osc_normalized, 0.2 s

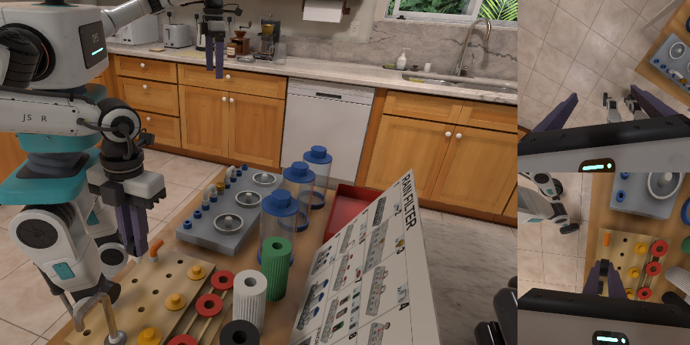R 283 -434 93, 0 0 -100, 88 -47 0, 17. L 459 252 295, 0 0 -100, 21 -98 0, 128. Base. Camera 422 -960 536, 16 87 -47, 99 -15 5

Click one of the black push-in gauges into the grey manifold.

[0.126, 0.205, 0.156, 0.000, -0.006, -0.015, 0.99, 0.000, 0.000, 0.000, 0.000, 0.000, 0.000, -1.00, 0.000, 0.000, 0.000]
